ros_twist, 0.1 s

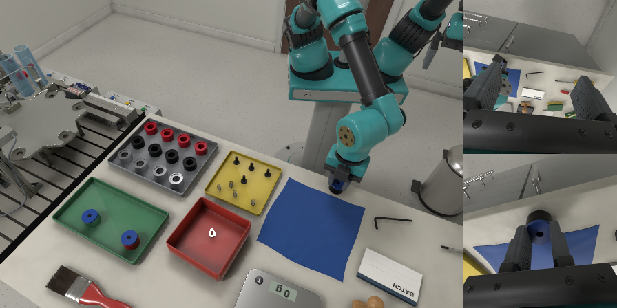R 704 -136 40, 1 0 -100, 42 91 1, 27. L 573 61 320, 0 0 -100, 35 94 0, 94. Camera 1213 -367 731, -64 -8 -76, -10 100 -2

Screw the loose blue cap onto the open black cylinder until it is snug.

right_twist: {linear: {x: 0.001, y: 0.000, z: -0.034}, angular: {x: -0.01, y: 0.08, z: -0.09}}
right_gripper: {position: 0.027}
left_twist: {linear: {x: 0.000, y: 0.000, z: 0.000}, angular: {x: 0.00, y: 0.00, z: 0.00}}
left_gripper: {position: 0.094}
